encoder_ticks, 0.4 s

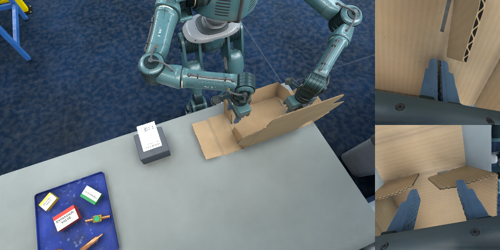R joints 81 34 -87 98 83 -89 -27, 464 -128 104, -1 0 -100, -100 -1 1, 53. L joints 75 32 -91 85 77 -79 54, 508 147 26, 2 0 -100, 1 100 0, 3. Torso joints 385. Base. Camera 781 -430 876, -39 13 -91, 33 94 -1
2966,2440,1064,3162,2988,1033,1739,53,2901,2408,1014,3010,2924,1145,2661,3,385,0,0,2048

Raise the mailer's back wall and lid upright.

2952,2406,1059,3071,2975,1051,1686,54,2896,2401,1012,2995,2930,1144,2651,3,385,0,0,2048
